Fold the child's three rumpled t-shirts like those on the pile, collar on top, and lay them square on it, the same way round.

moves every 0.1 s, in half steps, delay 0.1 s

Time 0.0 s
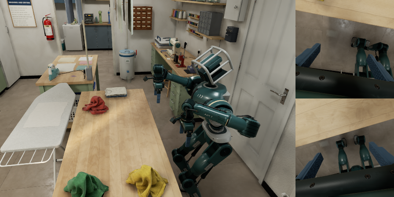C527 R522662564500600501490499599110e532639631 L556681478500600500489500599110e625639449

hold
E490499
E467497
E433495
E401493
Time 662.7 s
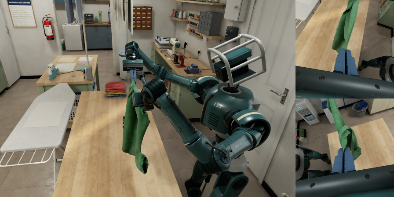C527 R484606498507570429400500490003e525617571 L496605438480567571596500527002e557619374

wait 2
R498500502500502498500
R498500502501506496500
R500500500500510490500
R500498500500514486500
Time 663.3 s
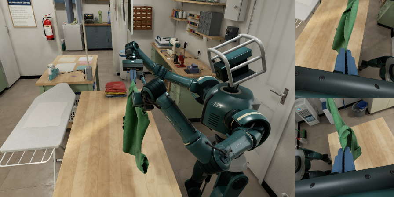C527 R484606498507570429400503493003e525617571 L496605438480567571596500527002e557619374

R500498500499518480500
R500500500500522474500
R498500500500524472500
R498500498500524472500
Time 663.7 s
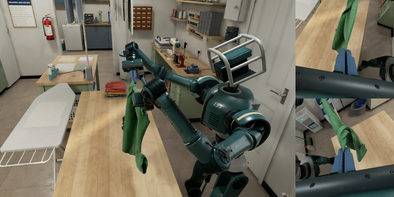C527 R485606498509568428402518506003e525617572 L496605438480567571596500527002e557619374

R500500498498524473500
R500500500498524473500
R500498502500524472500
R500498502500526472500
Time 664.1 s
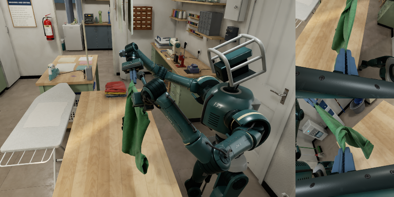C527 R485606497509566426409537521003e525618573 L496605438480567571596500527002e557619374

R500498500500526472500e508496511
R500500500498526471500
R498498500498526471500
R498500500500526472500
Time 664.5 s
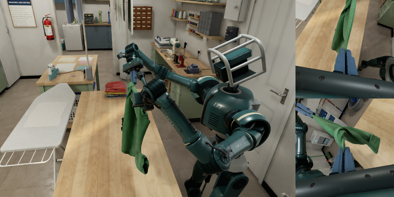C527 R486606497509564424424554536003e526617574 L496605438480567571596500527002e557619374

R498500502500524472500
R498500502498524471500
R498500502498526471500
R498500502500526472500
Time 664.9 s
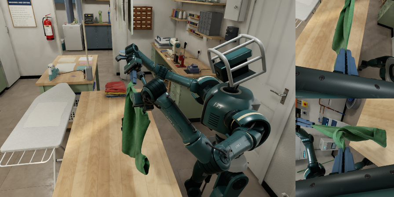C527 R486606497509562422443567547003e527618575 L496605438480567571596500527002e557619374

R498500502500524472500
R498498502500524472500
R498500502499524469500
R500500502499522469500
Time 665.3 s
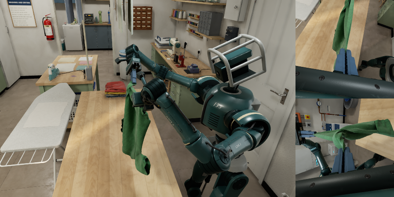C527 R486606496509561421466576555003e527618577 L496605438480567571596500527002e557619374

R500500502501520470500e507494507
R497500504501522470500
R497498504501522470500
R499500504499522467500
